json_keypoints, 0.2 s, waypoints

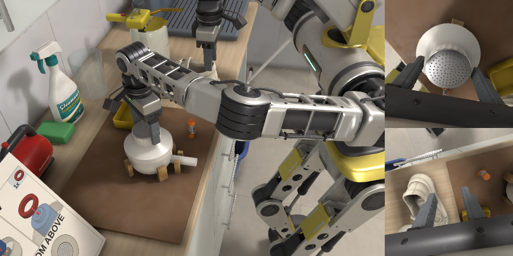R 330 -156 200, 0 0 -100, 38 93 0, 42. L 524 19 136, 0 0 -100, 46 -89 0, 81. Base. Camera 473 767 808, -6 -73 -68, -99 13 -5
{"right": {"points": [329.2, -156.5, 319.7, 317.8, -185.3, 199.6, 341.4, -127.5, 199.8]}, "left": {"points": [523.9, 18.9, 256.2, 547.1, -26.2, 136.2, 500.7, 63.8, 136.2]}, "base": [0.0, 0.0, 0.000]}

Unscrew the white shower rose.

{"right": {"points": [329.4, -156.1, 320.0, 318.2, -185.2, 200.0, 341.2, -127.2, 200.0]}, "left": {"points": [523.9, 18.5, 256.1, 503.3, -27.7, 136.1, 544.5, 64.8, 136.1]}, "base": [-0.4, 0.0, 0.000]}
